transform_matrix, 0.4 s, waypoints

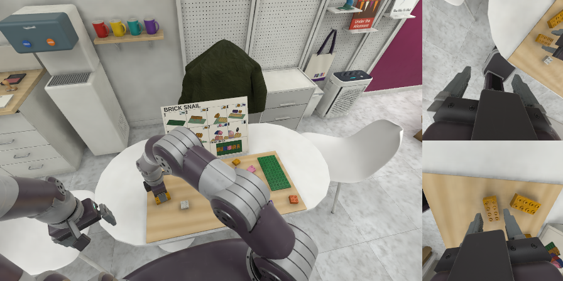R 429 92 59, 0 0 -100, 98 21 0, 48. L 266 264 237, 0 0 -100, 34 -94 1, 94. Base. Camera 18 -18 815, 64 -17 -75, -25 -97 0
right matrix: -0.205 0.979 -0.003 0.429 0.979 0.205 -0.005 0.092 -0.004 -0.004 -1.000 0.059; gripper: 0.048
left matrix: 0.941 0.338 0.003 0.266 0.338 -0.941 -0.004 0.264 0.001 0.005 -1.000 0.237; gripper: 0.094
base: 0.000 0.000 0.000

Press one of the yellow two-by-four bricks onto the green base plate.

right matrix: -0.213 0.977 -0.002 0.427 0.977 0.213 0.001 0.093 0.002 -0.002 -1.000 0.055
left matrix: 0.942 0.337 0.002 0.265 0.337 -0.942 -0.002 0.264 0.001 0.002 -1.000 0.237
